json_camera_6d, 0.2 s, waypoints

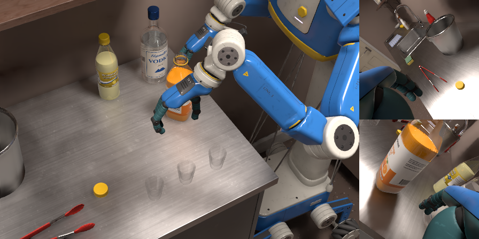R 55 -172 1778, -2 65 76, -90 31 -29, 96, tips 15 -12 123, 21 106 124, 4 106 125. L -4 2 1309, -1 65 76, 92 -28 26, 69, tips 15 -5 125, 21 -88 125, 4 -90 125. Base. Camera 1303, 2 -65 -76
{"right": {"position": [0.055, -0.172, 1.778], "rotation": [0.427, 0.691, -0.584, -0.904, 0.311, -0.293], "gripper": 0.096, "thumb": [0.015, -0.012, 0.123], "index": [0.021, 0.106, 0.124], "middle": [0.004, 0.106, 0.125]}, "left": {"position": [-0.004, 0.002, 1.309], "rotation": [-0.383, -0.703, 0.600, 0.924, -0.281, 0.260], "gripper": 0.069, "thumb": [0.015, -0.005, 0.125], "index": [0.021, -0.088, 0.125], "middle": [0.004, -0.090, 0.125]}, "base": [0.000, 0.000, 0.000]}

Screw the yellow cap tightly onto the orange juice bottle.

{"right": {"position": [0.055, -0.172, 1.779], "rotation": [0.427, 0.690, -0.584, -0.904, 0.311, -0.293], "gripper": 0.096, "thumb": [0.015, -0.012, 0.123], "index": [0.021, 0.106, 0.124], "middle": [0.004, 0.106, 0.125]}, "left": {"position": [-0.043, 0.026, 1.340], "rotation": [-0.334, -0.714, 0.615, 0.942, -0.240, 0.234], "gripper": 0.059, "thumb": [0.015, -0.010, 0.125], "index": [0.021, -0.083, 0.125], "middle": [0.004, -0.085, 0.125]}, "base": [0.000, 0.000, 0.000]}
